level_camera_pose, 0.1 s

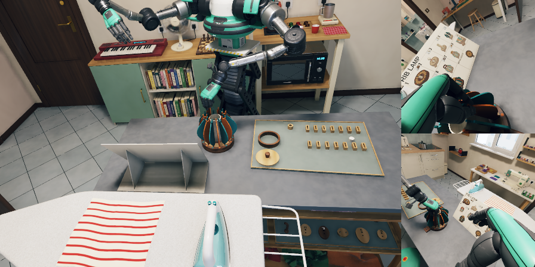R -402 426 1311, 41 90 11, 28 -1 -96, 96, tips 15 -12 123, 21 106 124, 4 106 125, -13 107 122, -28 104 102. L -63 788 1154, -3 100 0, 83 2 56, 0, tips 15 -40 125, 16 -55 126, 6 -44 66, -10 -41 59, -22 -41 54. Base. Camera 1764, -8 63 77, 99 13 0
R399606578541590511528499404096t500500500i500500500m500500500r500500500l500500500 L484697539497600500583502556000t500500500i500500500m500500500r500500500l500500500 B500500500

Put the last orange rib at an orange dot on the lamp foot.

L484699539t502492498i502508498
